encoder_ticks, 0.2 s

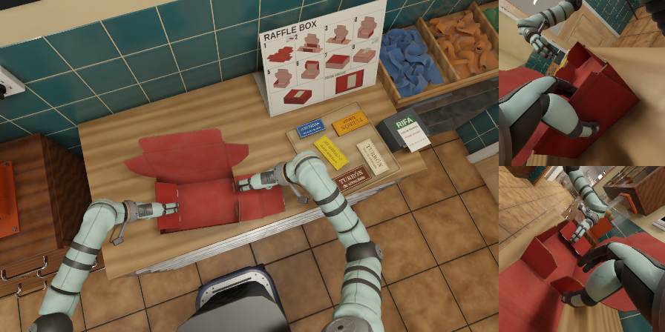R joints 24 38 -5 104 112 -95 -23, 451 -194 118, 14 26 -96, 20 94 28, 48, tips 13 9 104, 18 70 105, 3 69 105. L joints 46 38 -44 81 119 -73 -53, 487 84 42, 11 -23 -97, 15 97 -21, 47, tips 13 -15 104, 18 -75 105, 4 -75 106. Torso joints 309. Base. Camera 256 -112 1010, 28 -10 -95, -33 -94 1
2316,2475,1991,3232,3326,964,1786,48,13,9,104,18,70,105,3,69,105,2572,2482,1548,2971,3397,1221,1450,47,13,-15,104,18,-75,105,4,-75,106,309,0,0,2048

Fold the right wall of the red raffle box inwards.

2263,2487,2066,3151,3476,922,1691,49,13,8,105,18,70,105,3,69,105,2573,2481,1547,2967,3397,1219,1449,33,14,-22,103,17,-67,105,4,-70,106,309,0,0,2048
